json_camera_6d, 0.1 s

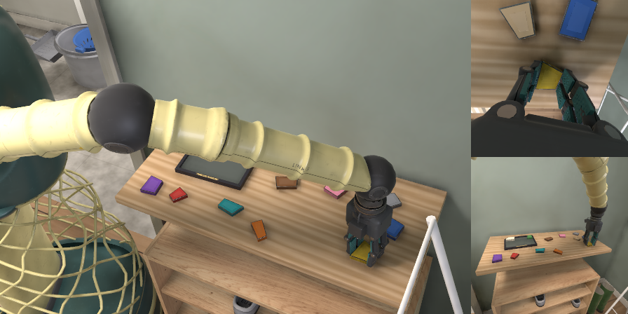R 286 201 1250, 10 70 71, 72 44 -54, 40. Base. Camera 1076, -10 -70 -71
{"arm": {"position": [0.286, 0.201, 1.250], "rotation": [0.686, -0.565, 0.458, 0.720, 0.439, -0.538], "gripper": 0.040}, "base": [0.000, 0.000, 0.000]}

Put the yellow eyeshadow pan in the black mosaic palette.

{"arm": {"position": [0.282, 0.190, 1.244], "rotation": [0.708, -0.551, 0.441, 0.699, 0.456, -0.551], "gripper": 0.036}, "base": [0.000, 0.000, 0.000]}
